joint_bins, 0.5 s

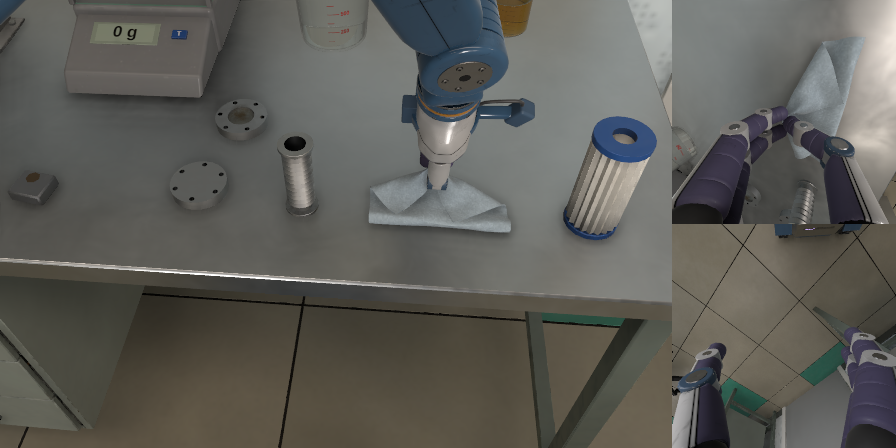R joints 117 0 66 0 -50 -90, 659 -225 92, 0 0 -100, 0 100 0, 126, tips 0 -75 146, 12 74 147, -12 74 147. L joints 119 4 85 -43 -23 79, 652 310 53, 26 25 -93, -68 -64 -36, 0, tips 0 8 146, 12 -4 148, -12 -4 147. Torso joints 783. Camera 252 -32 565, 38 52 -77, 78 -63 -4

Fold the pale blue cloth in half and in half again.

128 128 128 128 128 128 255 128 128 128 128 128 128 128 128 128 126 129 125 129 127 126 0 128 128 128 128 128 128 128 128 128 128
